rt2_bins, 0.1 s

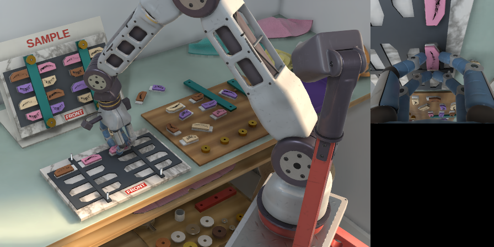R 794 -28 39, -9 -18 -98, 91 -42 0, 19, tips 18 -16 146, 18 19 146, -18 8 143, -18 -8 143. Base. Camera 94 1056 1051, 34 -73 -59, -89 -46 5

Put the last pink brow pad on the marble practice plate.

0 128 128 128 128 128 128 245 128 125 129 128 133 130 128 128 128 128 128 128 128 128 128
